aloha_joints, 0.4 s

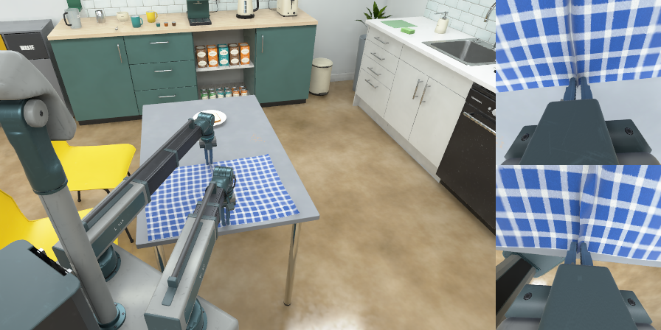R joints -22 45 66 0 -90 -25, 523 22 744, -1 -1 -100, 73 -68 0, 7. L joints 12 188 194 0 -90 -146, 814 330 744, -1 0 -100, -71 70 0, 8. Torso joints 493. Camera -264 -586 1763, 68 43 -59, 54 -84 0
[0.208, 0.188, 0.194, 0.003, -1.579, -2.556, 0.11, -0.386, 0.045, 0.066, -0.002, -1.579, -0.433, 0.09, 0.493]

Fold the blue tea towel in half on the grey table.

[0.208, 0.188, 0.195, 0.003, -1.580, -2.556, 0.04, -0.386, 0.046, 0.067, -0.002, -1.581, -0.433, 0.03, 0.493]
